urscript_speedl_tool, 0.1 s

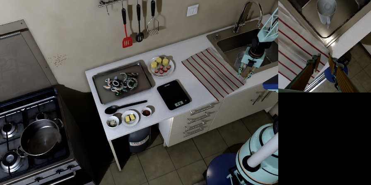R 708 1406 1048, 0 100 0, 88 0 -47, 38. Base. Camera 1537, -3 84 55, 100 3 0

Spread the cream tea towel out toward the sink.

speedl(in_tool([-0.039, -0.056, -0.043, 0.00, 0.02, 1.18]), a=5)
rq_move(188)
set_base([0.000, 0.000, 0.00])
